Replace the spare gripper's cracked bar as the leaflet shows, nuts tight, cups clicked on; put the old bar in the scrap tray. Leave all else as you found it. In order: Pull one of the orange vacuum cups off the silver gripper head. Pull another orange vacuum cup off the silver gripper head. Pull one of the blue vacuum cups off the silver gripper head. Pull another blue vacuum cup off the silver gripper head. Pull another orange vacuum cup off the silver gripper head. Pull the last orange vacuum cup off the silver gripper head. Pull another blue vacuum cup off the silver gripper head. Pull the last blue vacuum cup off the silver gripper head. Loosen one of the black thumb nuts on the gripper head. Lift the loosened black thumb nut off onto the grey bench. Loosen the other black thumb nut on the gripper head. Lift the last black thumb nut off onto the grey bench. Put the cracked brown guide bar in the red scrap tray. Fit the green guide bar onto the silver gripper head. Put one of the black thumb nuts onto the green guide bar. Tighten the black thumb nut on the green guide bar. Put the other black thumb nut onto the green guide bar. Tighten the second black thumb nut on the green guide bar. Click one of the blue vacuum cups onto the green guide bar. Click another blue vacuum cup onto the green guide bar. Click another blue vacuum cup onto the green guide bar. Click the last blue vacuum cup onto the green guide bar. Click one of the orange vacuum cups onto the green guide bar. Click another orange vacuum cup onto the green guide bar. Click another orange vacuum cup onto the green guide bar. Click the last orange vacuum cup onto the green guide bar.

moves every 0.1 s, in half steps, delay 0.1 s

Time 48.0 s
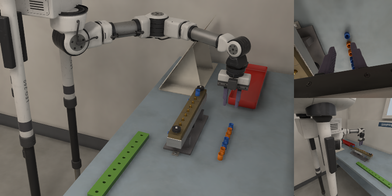C528 R581674559500600500593500464033e512617616

R419458553
R411478557
R411494557
R417506553
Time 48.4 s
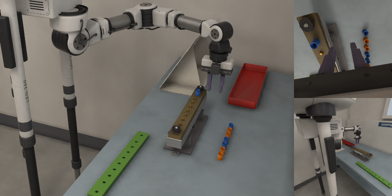C528 R565666570501600500593499464033e501612630

R433524542
R453538530
R476544515
R493538505
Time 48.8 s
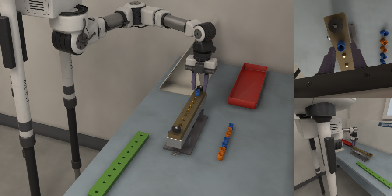C528 R553671578500600500593500464033e490614641

R500524500
hold
R500500500
hold
R500500500500500500467
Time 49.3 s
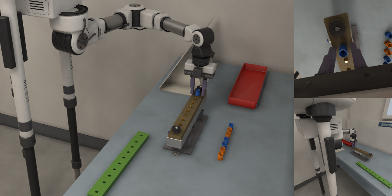C528 R553675578500600500593500464033e489616642

R500500500
hold
hold
hold
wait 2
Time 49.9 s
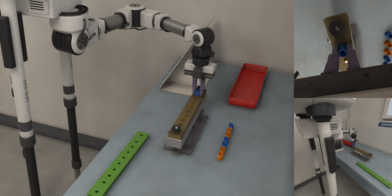C528 R553675578500600500593500464017e489616642

R500486500
R502466498e500490500
R525454491
R557460478
R584482469
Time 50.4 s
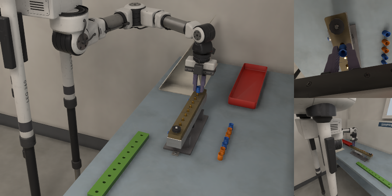C528 R554670577500600500593500464017e490614641

R597496464
R599510464
R597526466
R586550471
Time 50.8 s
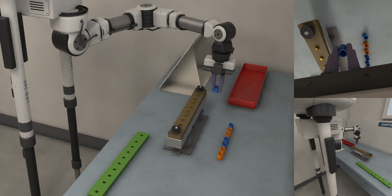C528 R572668571499600500593501464017e503613628

R571574476
R548590484
R529596490
R514590497
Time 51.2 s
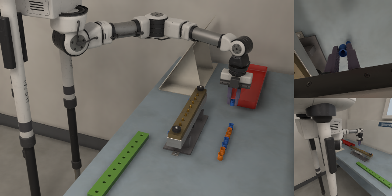C528 R586681565499600500593501464017e512619616

R506580499
R502562500
R500550500
R500530500
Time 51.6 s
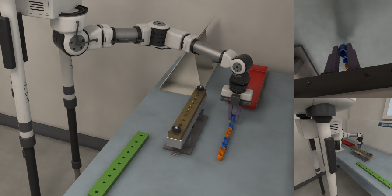C528 R588697565500600500593500464017e513627613

R498514500
hold
hold
hold
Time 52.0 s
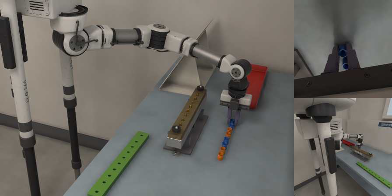C528 R588700565500600500593500464017e513629613

R500502500500500500523
hold
hold
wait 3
R500494500
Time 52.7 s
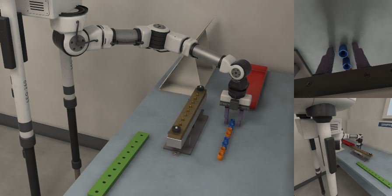C528 R588701565500600500593500464040e513629613

R500470500
R500442500
R498414502
R493400505e496454513
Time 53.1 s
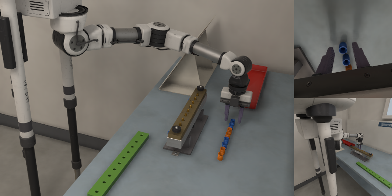C528 R588695565500600500593500464040e513626614

R480392514500502500500e489452525
R468398523500514500500e477456537
R451418538500552502500
R436440547500590502500
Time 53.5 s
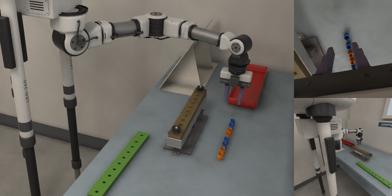C528 R585675567501600500592499461040e510617619

R426466558502610502500
R420484561500616502500
R418498561500616502500
R422508558500612502500
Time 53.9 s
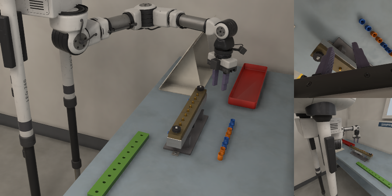C528 R571666578501600500548500412040e499612633

R435524550502594502500
R452538536502572502500
R475546519500542502500e475530519
R491542506e495530503
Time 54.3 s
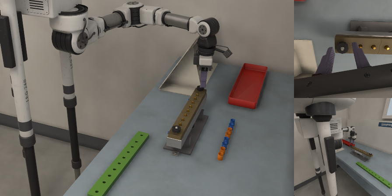C528 R558670588501600500484500401040e486615643

R500526500
hold
hold
hold
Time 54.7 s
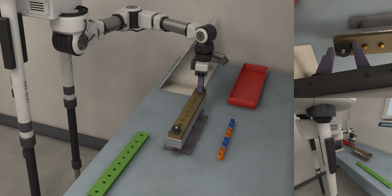C528 R557675589500600500477500403040e485619644

R500500500500500500460
hold
hold
hold
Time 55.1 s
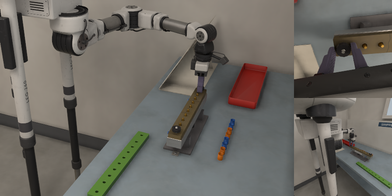C528 R557675589500600500477500403029e485619644

hold
R500500502500472500500
R500500500500428500500
R500500500500394500500
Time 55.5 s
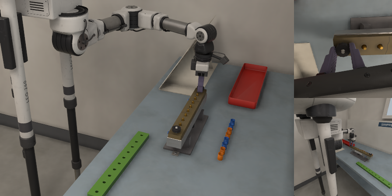C528 R557675588500600500488500401028e486619644

R500500500500384500500
R500500502500384500500
R500500502500382498500
R500500502500382498500
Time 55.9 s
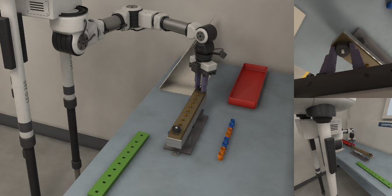C528 R557675588500600500562500422028e486618644

R500500502500382498500
R500500502500382498500
R500500502500382498500
R498498502500384498500
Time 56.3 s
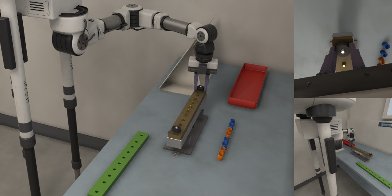C528 R557675588499600500600501491028e486617644

R498498502500384498500
R498498502500382498500
R498498502500382498500
R498498502502382498500
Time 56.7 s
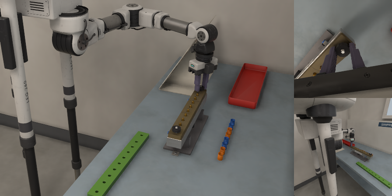C528 R557675588499600500575501566028e486617644

R498498502502384498500
R498498502502384498500
R498498500502382498500
R498498500502382500500
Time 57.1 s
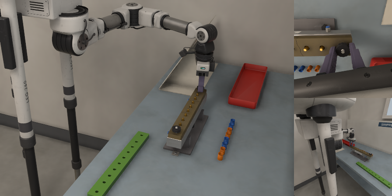C528 R557675588500600500505500600028e486616644

R498498500500382500500
R498498500500384500500
R498498500500384500500
R498498500500384498500
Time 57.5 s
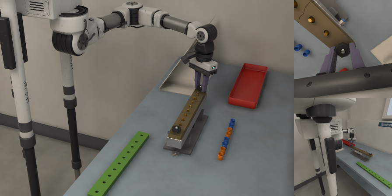C528 R557675589500600500432500573028e486615644

R498498500500382498500
R498498500500382498500
R498498500500384498500
R500498500500412498500
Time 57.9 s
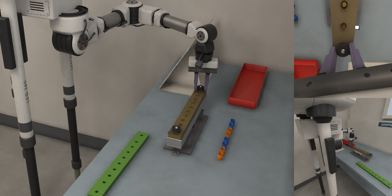C528 R557675589500600500400499501028e486613644

R500498500500454498500
hold
hold
R500498500500500498514
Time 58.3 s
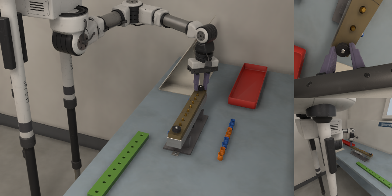C528 R557675589499600500404499471028e486612644

R500498500500500498509
hold
hold
hold
hold
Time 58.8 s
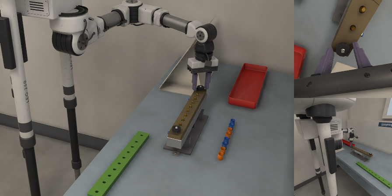C528 R557675589500600500404500471038e486612644

hold
R500500500500528500500
R500502500500572502500
R500502500500604502500
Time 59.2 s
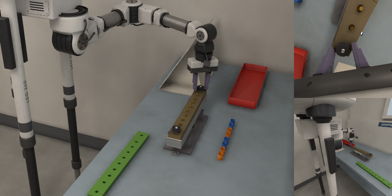C528 R557675589500600500401500483037e486612644

R500502498500616502500
R500500500500616500500
R500500500500616500500
R500500500500616500500
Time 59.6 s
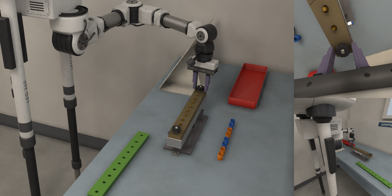C528 R557675589500600500418500557037e486613644

R500500500500618500500
R500500500500618500500
R500500500502618500500
R500500500502616502500
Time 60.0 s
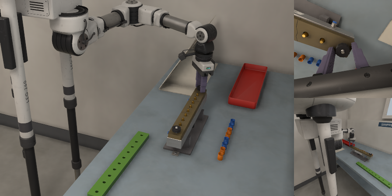C528 R557675589500600500485500599037e486613644

R500500500502616502500
R500500500500616502500
R500500500500618500500
R500500500500618500500
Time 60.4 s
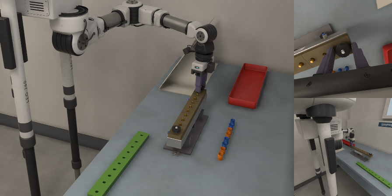C528 R557675589500600500561500580037e486613644

R500500500500618502500
R500500500500616502500
R500500500500616502500
R500500500500616500500
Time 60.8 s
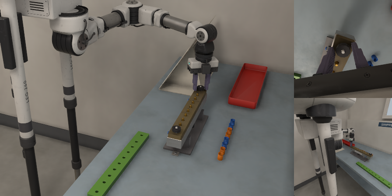C528 R557675589500600500599500511037e486613644

R500500500500618500500
R500500500500618500500
R500500500502618502500
R500500500502616502500
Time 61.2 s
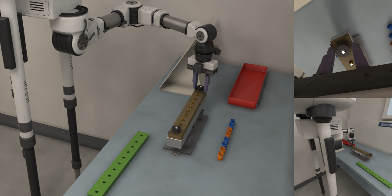C528 R557675588500600500577500436037e486614644

R500500500500616502500
R500500500500616500500
R500500500500616500500
R500500500500590500500
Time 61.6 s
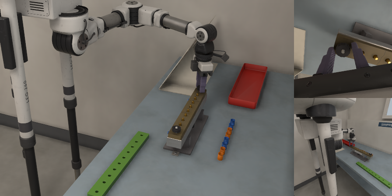C528 R557675588500600500507500400037e486614644

R500500500500546502500
Re500534502
hold
Re498528502
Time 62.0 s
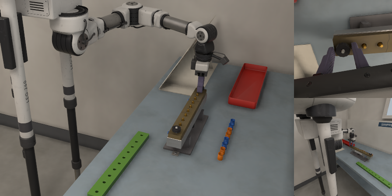C528 R557675588499600500477500403037e486615644

hold
R500500500500500500500
hold
R500500500500500500463
hold
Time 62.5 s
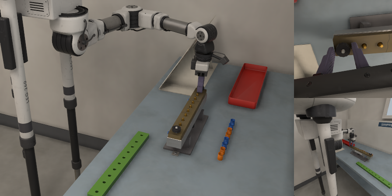C528 R557675589499600500477500403037e486618644

hold
hold
hold
hold
R500500500500490500500
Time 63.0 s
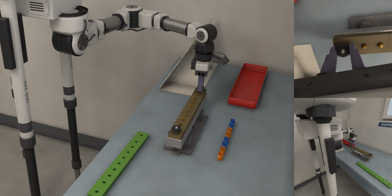C528 R557675588499600500477500403027e486618644

R500500500500452498500
R500500502500412498500
R500500502500388498500
R500500502500384498500
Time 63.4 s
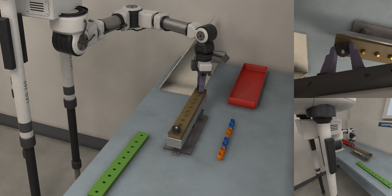C528 R557675588499600500517500401027e486618644

R500500502500382498500
R500500502500382498500
R500500502500382498500
R500500502500384498500
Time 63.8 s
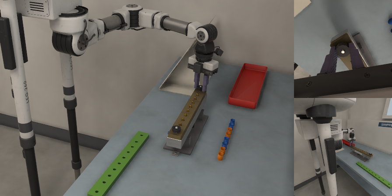C528 R557675588499600500583501444027e486617644

R498500502501384496500
R498500502501382496500
R498498502500382498500
R498498502500382498500
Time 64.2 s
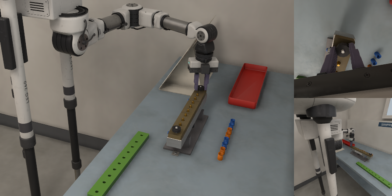C528 R557675588499600500598501521027e486616644

R498498502500384498500
R498498502500382498500
R498498502500382498500
R498498502502382498500
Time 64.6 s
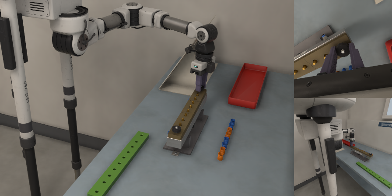C528 R557675588499600500553501585027e486615644

R498498502502384498500
R498498502502384498500
R498498502502382498500
R498498500502382498500
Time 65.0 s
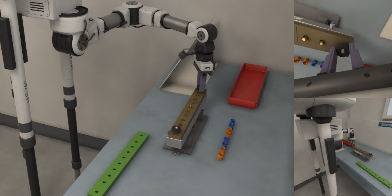C528 R557675588499600500476500597027e486614644

R498498500502382498500
R498498500500384498500
R498498500500384498500
R498498500500382498500
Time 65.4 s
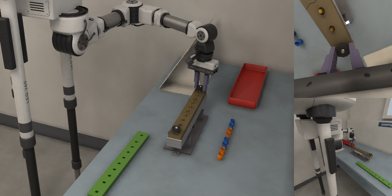C528 R557675589499600500413499550027e486613644

R498498500500382498500
R498498500502394498500
R498498500502432498500
hold
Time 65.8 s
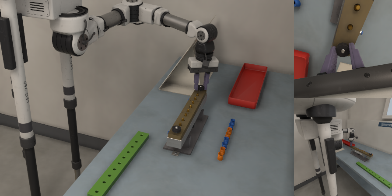C528 R557675589499600500403499476027e486611643

hold
R498498500502500498514
R498498500502500498510
hold
hold
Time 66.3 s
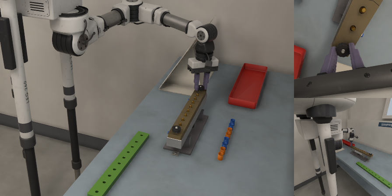C528 R557675589499600500404499471027e486610643

R500498500500502498500
R502500500500530500500
R500502500500572500500
R500502500502604500500
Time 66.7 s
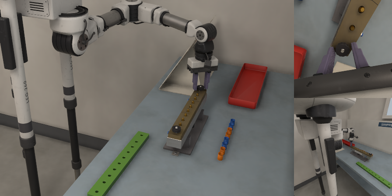C528 R557675589500600500403500477037e485610644

R500502500500616500500
R500500500500618502500
R500500500500616502500
R500500500502616500500e502512500
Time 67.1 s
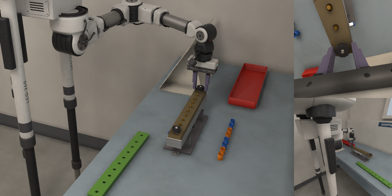C528 R557675589500600500413500549037e485611644

R500500500502616500500
R500500500500618500500
R500500500500618502500
R500500500500618502500
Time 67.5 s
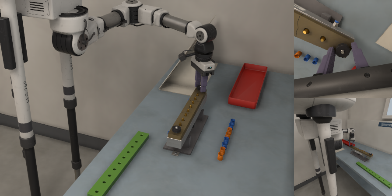C528 R557675589500600500475500597037e486613644

R500500500500616500500
R500500500500616500500
R500500500500616500500
R500500500502618502500e500506500
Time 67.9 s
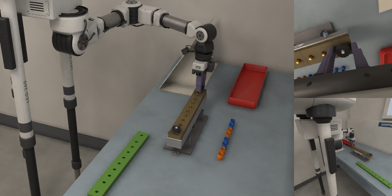C528 R557675589500600500553500585037e485613644

R500500500502618502500
R500500500502618502500
R500498500500616500500
R500500500500616502500
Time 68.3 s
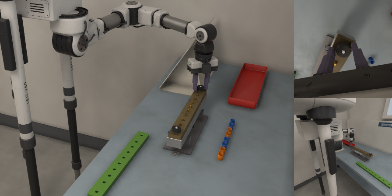C528 R557675589500600501598500521037e486614644

R500502500500616502500
R502502500500618502500
R500500500500618500500
R500498500500616500500
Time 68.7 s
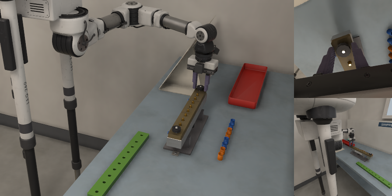C528 R557675589500600500583500444037e486615644

R500500500502616500500e502510500
R500500500502616502500
R500500500502618502500
R500502502500590502500
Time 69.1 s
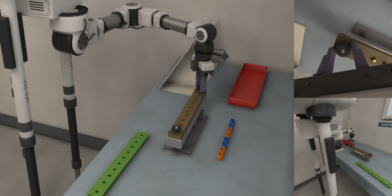C528 R557675589500600500517500401037e486616644

R500500500500546500500
hold
hold
R500500500500500500463
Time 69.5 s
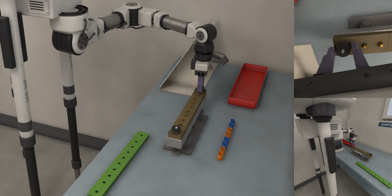C528 R557675589500600500476500403037e486616644

hold
hold
hold
R500500500500498500500
